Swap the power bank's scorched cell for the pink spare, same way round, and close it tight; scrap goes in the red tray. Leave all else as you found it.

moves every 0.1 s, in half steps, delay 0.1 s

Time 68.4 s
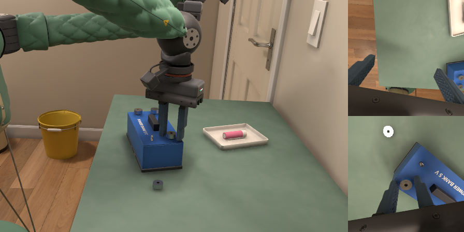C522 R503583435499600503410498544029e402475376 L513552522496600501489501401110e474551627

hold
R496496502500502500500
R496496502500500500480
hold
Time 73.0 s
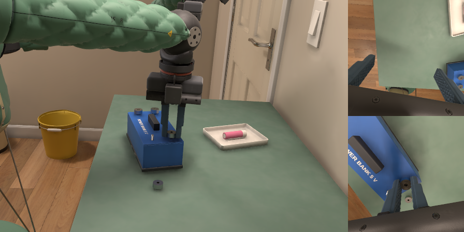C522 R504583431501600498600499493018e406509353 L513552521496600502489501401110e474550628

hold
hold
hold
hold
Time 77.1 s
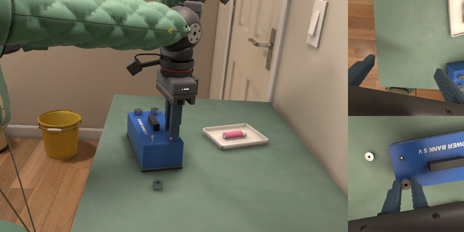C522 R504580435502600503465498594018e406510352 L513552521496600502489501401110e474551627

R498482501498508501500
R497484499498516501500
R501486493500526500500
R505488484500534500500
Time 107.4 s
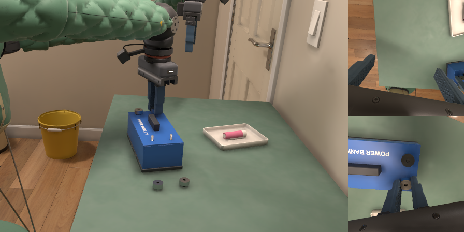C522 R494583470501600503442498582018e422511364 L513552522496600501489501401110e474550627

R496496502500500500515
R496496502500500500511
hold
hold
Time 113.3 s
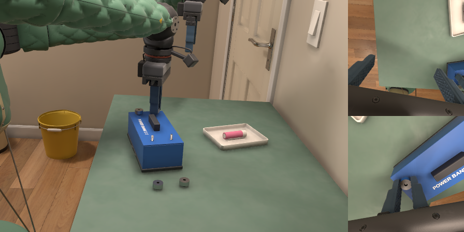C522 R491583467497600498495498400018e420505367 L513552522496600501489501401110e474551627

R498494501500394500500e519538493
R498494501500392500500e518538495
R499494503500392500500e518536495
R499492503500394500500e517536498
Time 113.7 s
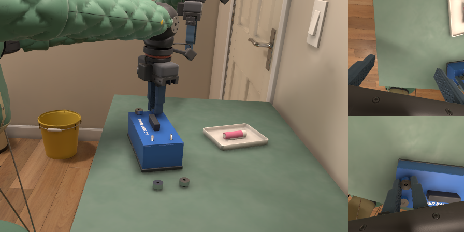C522 R493583466499600497568498426018e422511365 L513552521496600501489501401110e474550627

R497492504500392500500e517534498
R496492502500394500500e517534498
R497492504500392500500e511512504
R499492503500396500500e506494508
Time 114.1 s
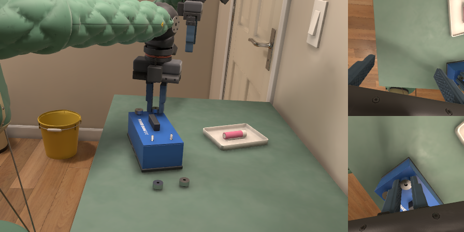C522 R495583466502600497600498507018e423517363 L513552521496600502489501401110e474550627

R499492503500394500500e509506504
R498496501500394500500e513524500
R498500501501396502500e510506506
R498498501501398502500e506496508
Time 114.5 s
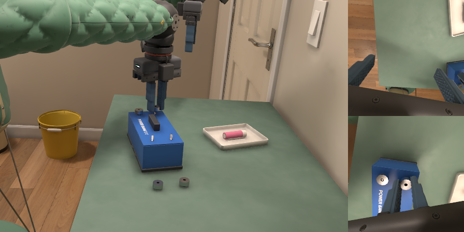C522 R495582468503600499572498569018e423518363 L513552522496600501489501401110e474550627

R496496502500398500500e509510504
R496498502499400498500e510518502
R496498502500398500500e508498507
R496496502500396500500
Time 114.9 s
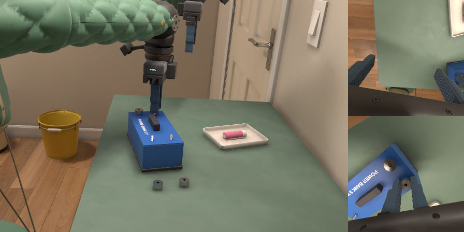C522 R495582469503600501503499600018e423517363 L513552522496600502489501401110e474551627

R496496502500410500500e505498506
R496498500500430500500e502480513
R496496502500458500500e501474515
R496496502500482500500e506488513
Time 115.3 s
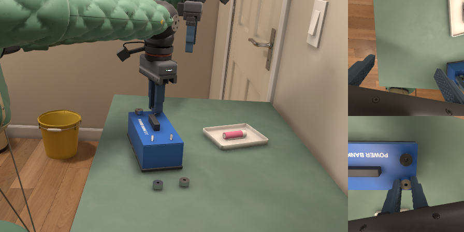C522 R494582470502600503446498584018e422514364 L513552522496600501489501401110e474551627

hold
hold
R496496500
R496492500
R496486500
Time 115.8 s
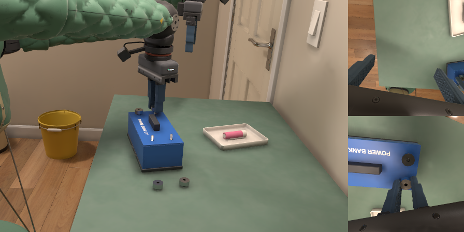C522 R494582470502600503442498582018e421511365 L513552522496600501489501401110e474551627

R496480500
R496480500498502501500
R498482501498510501500
R499486503500518500500
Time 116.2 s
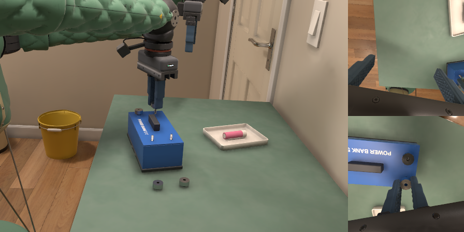C522 R493579470501600503443499582018e421509365 L513552521496600501489501401110e474551627

R498486510500526500500
R495488516500532500500
R493490521500536500500e516494519
R494492523500538500500e516496519
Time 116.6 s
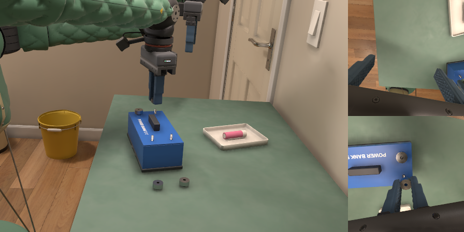C522 R493577472501600502458498591018e421506367 L513552521496600502489501401110e474551627

R494494523500538500500e518492522
R495496525500538500500
R493496526500538500500
R494496523500536500500
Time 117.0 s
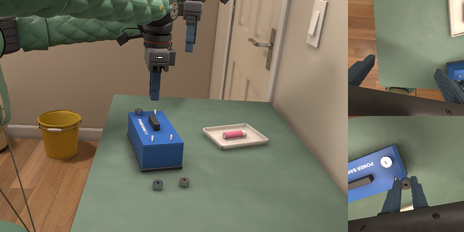C522 R493576476502600502486498599018e422503370 L513552521496600501489501401110e474550627

R494496523500536500500
R494498523500538500500
R494500523500538500500e518496522
R494502523500536500500e519500520
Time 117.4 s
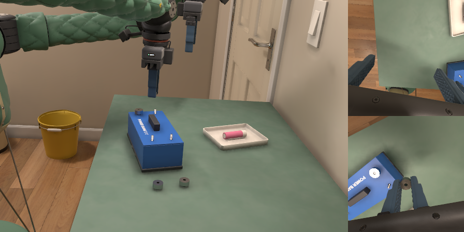C522 R492576481502600501514498599018e423498375 L513552522496600501489501401110e474551627

R493506521500536500500e522510516
R495508521499536498500e527526509
R496510518500536500500e531538504
R495512516502538499500e530542503
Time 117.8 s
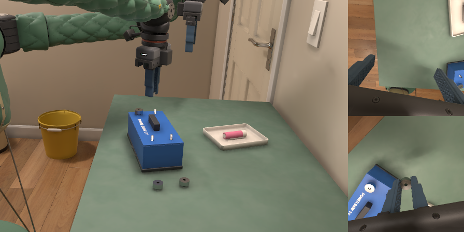C522 R492578485503600500540499591018e426499378 L513552522496600501489501401110e474551627

R495516512500536500500e528540502
R496518509500536500500e526540503
R497520508500536500500e523536502
R498522505500536500500e521532503
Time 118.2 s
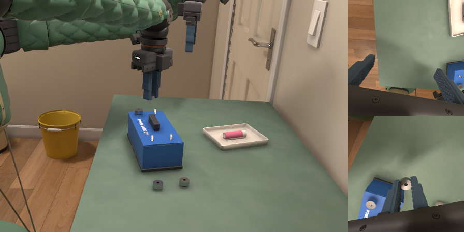C522 R491582487503600500564499576018e430506377 L513552522496600501489501401110e474551627

R496522504500538500500e520528504
R496520504500538500500e517528503
R497520504500538500500e515528504
R498520501500536500500e515524504
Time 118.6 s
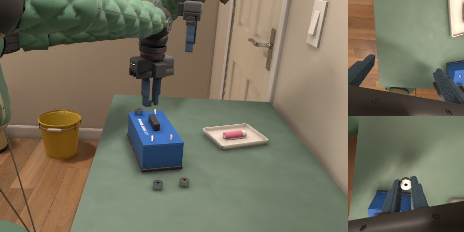C522 R491587487502600499583499555018e433510377 L513552522496600501489501401110e474550627

R498520501500536500500e514522502
R497520499499536498500e514520502
R497522499499536498500e513522503
R497520499500538500500e513520503
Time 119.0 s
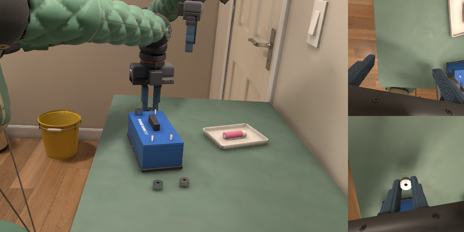C522 R491592487502600498595498530018e434513377 L513552522496600501489501401110e474550627

R497520499500538500500e513522503
R500520500500536500500e513520503
R500516500500528500500e511520504
R497510499500520500500e508516503
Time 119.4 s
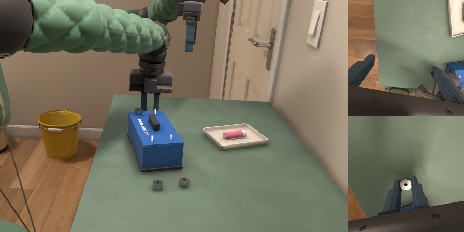C522 R490597486502600497600498503018e435516377 L513552522496600501489501401110e474551627

R497506499500510500500e508514503
R498504501500504500500e511512504
R498504501
R497504499
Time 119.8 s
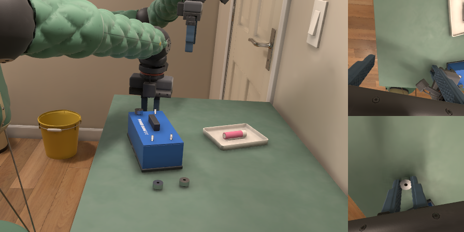C522 R490600486501600497600499493018e436517377 L513552522496600501489501401110e474551627

R497502499
hold
hold
R498498501500500500515
hold
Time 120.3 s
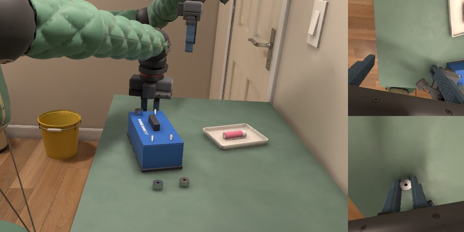C522 R490600486501600497600499493018e436518377 L513552522496600501489501401110e474550627

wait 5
R497496499
hold
hold
hold
R498492501
R496486502
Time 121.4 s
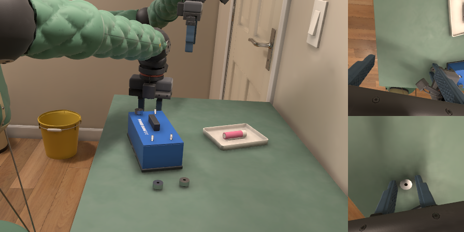C522 R490600486501600497600499493033e436517377 L513552522496600501489501401110e474550627

R496478502500510500500
R498474501500522500500e502498504
R498472501500530500500e502500504
R500472500500534500500e502500504
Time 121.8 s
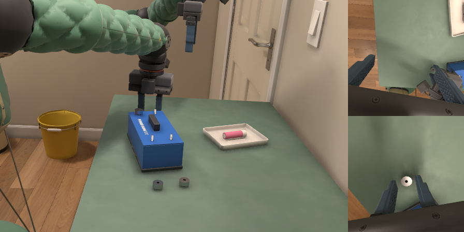C522 R490597486501600497599499485033e435515377 L513552522496600501489501401110e474551627

R501472502500536500500e503496505
R500472500500538500500e503496505
R497470499500538500500e502494504
R497470499499538498500e500492504
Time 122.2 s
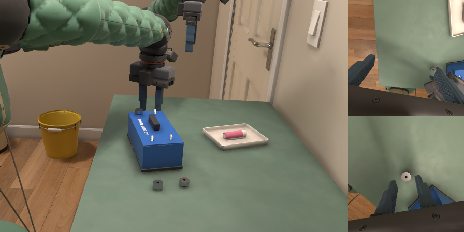C522 R489591486500600497591499459033e434513377 L513552522496600501489501401110e474551627

R497472499499538498500
R498472496500538500500
R497470495500538500500
R496474496500538500500e496492502
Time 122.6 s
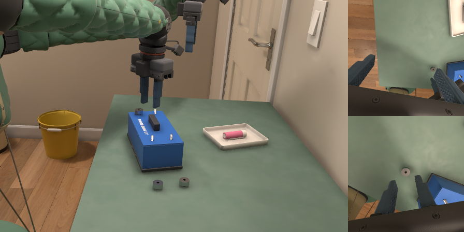C522 R489585485500600497576498435033e432508377 L513552522496600501489501401110e474551627

R495474494500538500500e498494501
R496476491500538500500
R494476487500538500500
R492478484500536500500
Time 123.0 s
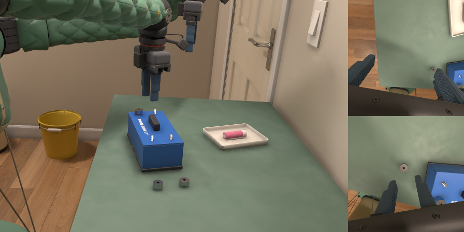C522 R488580484499600497555498416033e429504377 L513552522496600501489501401110e474550627

R492480479500538500500e488496490
R494484479500538500500
R494486479500536500500
R493488477500536500500
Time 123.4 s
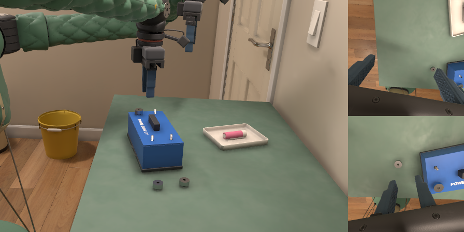C522 R486577480498600498529498404033e424501375 L513552522496600501489501401110e474551627

R492492475500538500500
R491494478500538500500e490502489
R490496476500538500500e492504488
R492498475500538500500e490502489
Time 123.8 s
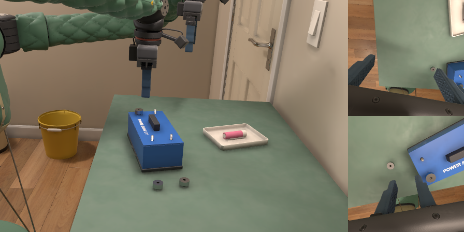C522 R484575476497600498501498400033e420498372 L513552522496600501489501401110e474551627

R492496475500538500500e489498492
R491498478500536500500e492500493
R491498478500536500500e492500493
R491500478500538500500e493500495
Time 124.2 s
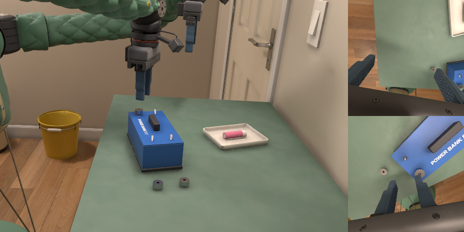C522 R482576471497600499473498404033e415496368 L513552522496600501489501401110e474551627

R493504477500538500500e493500495
R494506479500538500500e496502496
R494512483500536500500e502502499
R496516491500534500500e506502504
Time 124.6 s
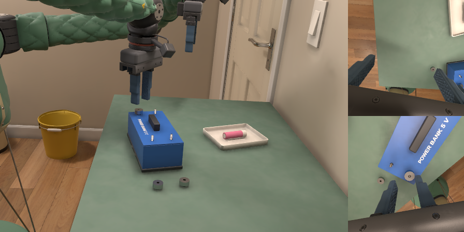C522 R481577466497600500446499416033e411495366 L513552522496600501489501401110e474551627

R496514497500530500500e511504508
R497512499497522499500e513506509
R498510501499510498500e514506506
R496510500500504500500e515510504
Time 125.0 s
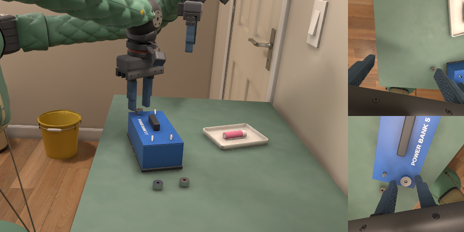C522 R481580465497600500429498429033e410494366 L513552521496600502489501401110e474551627

R497510499
R498510501
R499506503
hold
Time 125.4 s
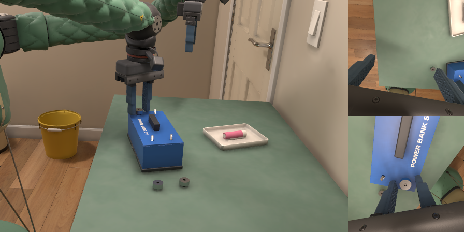C522 R481583465497600501428498431033e411495366 L513552521496600502489501401110e474551627

hold
hold
R498496501500500500476
hold
hold
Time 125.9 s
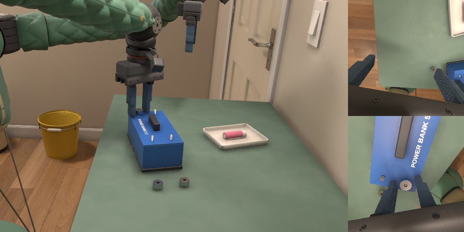C522 R481584465497600501428498430033e411495366 L513552521496600501489501401110e474551627

hold
hold
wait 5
R498498501500488500500
R498498501500468500500
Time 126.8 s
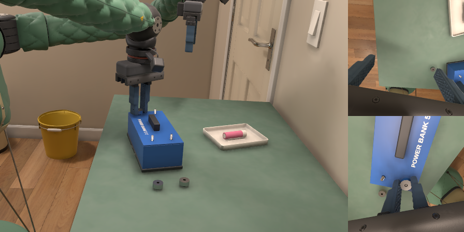C522 R481584465497600501428498431019e411495366 L513552522496600501489501401110e474551627

R498498501500442500500
R498498501500416500500e520538490
R498498501500402500500e522546487
R498498501500396500500e521544487
